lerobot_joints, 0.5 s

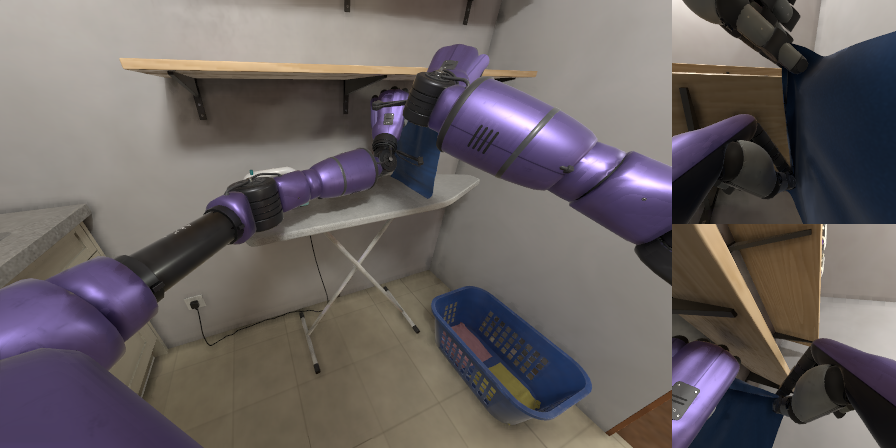R joints 109 -1 -71 68 -7 -76 78, 1111 62 1237, 88 -9 -46, 45 -15 88, 0, tips 25 70 218, 29 92 220, 11 79 110, -18 75 98, -39 73 89. L joints 101 13 -83 45 -62 -54 131, 1275 226 1219, 99 11 12, 12 -1 -99, 0, tips 25 -69 219, 29 -92 220, 11 -79 110, -18 -75 98, -39 -73 89. Torso joints 202. Camera 203 37 1257, 78 36 -51, 41 -91 -1
{"right_j1.pos": 109.2, "right_j2.pos": -1.1, "right_j3.pos": -71.3, "right_j4.pos": 67.7, "right_j5.pos": -7.3, "right_j6.pos": -76.1, "right_j7.pos": 77.7, "right_grip.pos": 0, "right_thumb_x.pos": 25.4, "right_thumb_y.pos": 69.8, "right_thumb_z.pos": 218.5, "right_index_x.pos": 28.9, "right_index_y.pos": 92.0, "right_index_z.pos": 220.4, "right_middle_x.pos": 11.1, "right_middle_y.pos": 78.8, "right_middle_z.pos": 109.6, "right_ring_x.pos": -17.9, "right_ring_y.pos": 75.1, "right_ring_z.pos": 98.0, "right_little_x.pos": -39.0, "right_little_y.pos": 73.2, "right_little_z.pos": 88.9, "left_j1.pos": 101.3, "left_j2.pos": 13.1, "left_j3.pos": -83.0, "left_j4.pos": 45.2, "left_j5.pos": -62.4, "left_j6.pos": -53.8, "left_j7.pos": 130.6, "left_grip.pos": 0, "left_thumb_x.pos": 25.3, "left_thumb_y.pos": -68.9, "left_thumb_z.pos": 219.1, "left_index_x.pos": 28.9, "left_index_y.pos": -91.8, "left_index_z.pos": 220.4, "left_middle_x.pos": 11.5, "left_middle_y.pos": -79.0, "left_middle_z.pos": 109.5, "left_ring_x.pos": -17.9, "left_ring_y.pos": -75.2, "left_ring_z.pos": 98.1, "left_little_x.pos": -38.8, "left_little_y.pos": -73.1, "left_little_z.pos": 88.7, "t1.pos": 202.3}

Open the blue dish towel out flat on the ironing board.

{"right_j1.pos": 111.8, "right_j2.pos": -1.1, "right_j3.pos": -77.5, "right_j4.pos": 70.9, "right_j5.pos": 0.1, "right_j6.pos": -80.9, "right_j7.pos": 82.4, "right_grip.pos": 0, "right_thumb_x.pos": 29.3, "right_thumb_y.pos": 103.4, "right_thumb_z.pos": 205.7, "right_index_x.pos": 34.7, "right_index_y.pos": 59.3, "right_index_z.pos": 206.7, "right_middle_x.pos": 11.1, "right_middle_y.pos": 78.6, "right_middle_z.pos": 109.7, "right_ring_x.pos": -17.5, "right_ring_y.pos": 75.1, "right_ring_z.pos": 97.6, "right_little_x.pos": -38.2, "right_little_y.pos": 73.2, "right_little_z.pos": 89.0, "left_j1.pos": 99.0, "left_j2.pos": 20.9, "left_j3.pos": -80.4, "left_j4.pos": 60.1, "left_j5.pos": -53.2, "left_j6.pos": -54.0, "left_j7.pos": 116.7, "left_grip.pos": 0, "left_thumb_x.pos": 29.5, "left_thumb_y.pos": -103.8, "left_thumb_z.pos": 206.2, "left_index_x.pos": 35.0, "left_index_y.pos": -58.8, "left_index_z.pos": 206.8, "left_middle_x.pos": 11.5, "left_middle_y.pos": -79.0, "left_middle_z.pos": 109.4, "left_ring_x.pos": -17.9, "left_ring_y.pos": -75.3, "left_ring_z.pos": 98.1, "left_little_x.pos": -37.7, "left_little_y.pos": -72.6, "left_little_z.pos": 88.7, "t1.pos": 202.0}
